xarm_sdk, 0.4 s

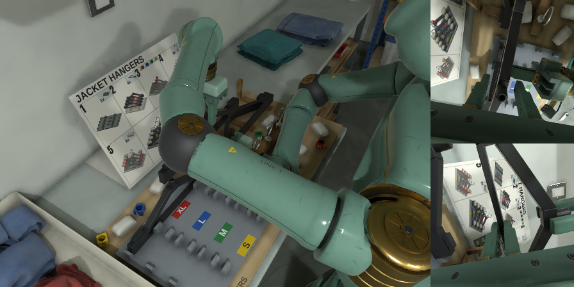R 526 20 162, 100 0 0, 0 0 100, 8. L 535 20 240, 0 0 -100, -100 -1 0, 42. Base. Camera 132 580 807, 40 -60 -69, -84 -54 -1
right.set_servo_cartesian([525.9, 20.2, 162.2, 89.7, -0.1, 90.2])
right.set_gripper_position(62)
left.set_servo_cartesian([535.0, 20.0, 239.9, -179.8, 0.1, -89.7])
left.set_gripper_position(327)
base.move(0.0, 0.0, 0.0)

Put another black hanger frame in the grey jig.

right.set_servo_cartesian([525.9, 20.3, 162.3, 89.7, -0.1, 90.2])
right.set_gripper_position(0)
left.set_servo_cartesian([535.7, 20.4, 240.5, -179.8, 0.1, -89.7])
left.set_gripper_position(0)
base.move(0.2, 0.1, 0.0)
